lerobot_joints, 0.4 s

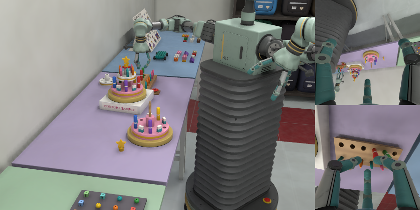R joints 108 108 -104 111 -132 116 -57, 245 -584 127, 1 1 -100, -92 -38 -1, 32, tips 0 -24 146, 21 12 146, -21 12 147. L joints 21 102 6 117 -86 106 51, 322 379 342, 17 -39 -91, 61 76 -21, 142, tips 0 82 147, 71 -41 147, -71 -41 147. Torso joints 331. Base. Camera 1384 1116 831, -54 -73 -43, -80 59 1
{"right_j1.pos": 108.3, "right_j2.pos": 107.5, "right_j3.pos": -104.2, "right_j4.pos": 110.7, "right_j5.pos": -132.2, "right_j6.pos": 116.0, "right_j7.pos": -57.4, "right_grip.pos": 22, "right_thumb_x.pos": 0.0, "right_thumb_y.pos": -23.7, "right_thumb_z.pos": 146.3, "right_index_x.pos": 20.7, "right_index_y.pos": 12.2, "right_index_z.pos": 146.4, "right_middle_x.pos": -20.5, "right_middle_y.pos": 11.9, "right_middle_z.pos": 146.6, "left_j1.pos": 20.9, "left_j2.pos": 101.9, "left_j3.pos": 5.7, "left_j4.pos": 116.9, "left_j5.pos": -85.6, "left_j6.pos": 106.4, "left_j7.pos": 50.8, "left_grip.pos": 100, "left_thumb_x.pos": 0.0, "left_thumb_y.pos": 82.0, "left_thumb_z.pos": 146.6, "left_index_x.pos": 71.1, "left_index_y.pos": -41.0, "left_index_z.pos": 146.5, "left_middle_x.pos": -71.1, "left_middle_y.pos": -41.1, "left_middle_z.pos": 146.5, "t1.pos": 331.2, "forward.pos": 0.0, "left.pos": 0.0, "turn_left.pos": 0.0}

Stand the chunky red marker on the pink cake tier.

{"right_j1.pos": 107.1, "right_j2.pos": 109.9, "right_j3.pos": -105.1, "right_j4.pos": 108.2, "right_j5.pos": -132.1, "right_j6.pos": 112.9, "right_j7.pos": -60.5, "right_grip.pos": 22, "right_thumb_x.pos": 0.0, "right_thumb_y.pos": -23.1, "right_thumb_z.pos": 146.3, "right_index_x.pos": 20.7, "right_index_y.pos": 12.3, "right_index_z.pos": 146.3, "right_middle_x.pos": -20.5, "right_middle_y.pos": 12.1, "right_middle_z.pos": 146.6, "left_j1.pos": 20.8, "left_j2.pos": 101.9, "left_j3.pos": 5.7, "left_j4.pos": 116.9, "left_j5.pos": -85.6, "left_j6.pos": 106.3, "left_j7.pos": 50.8, "left_grip.pos": 100, "left_thumb_x.pos": 0.0, "left_thumb_y.pos": 82.0, "left_thumb_z.pos": 146.6, "left_index_x.pos": 71.1, "left_index_y.pos": -41.0, "left_index_z.pos": 146.5, "left_middle_x.pos": -71.1, "left_middle_y.pos": -41.1, "left_middle_z.pos": 146.5, "t1.pos": 331.3, "forward.pos": 0.0, "left.pos": 0.0, "turn_left.pos": 0.0}
